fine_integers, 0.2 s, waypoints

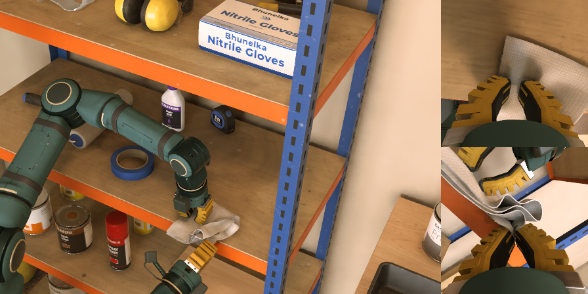R 433 446 957, 18 95 24, 30 -28 91, 1. L 352 522 964, 0 14 -99, 100 -1 0, 14. Camera 859 -380 2006, -35 70 -63, 88 47 4
43257,44584,95672,-4997,-17969,-23702,100,35242,52233,96443,-21635,-21348,-1537,1362

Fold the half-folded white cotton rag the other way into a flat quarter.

43278,44613,95595,-5002,-17970,-23702,66,35280,52217,96155,-21662,-21335,-1564,1194
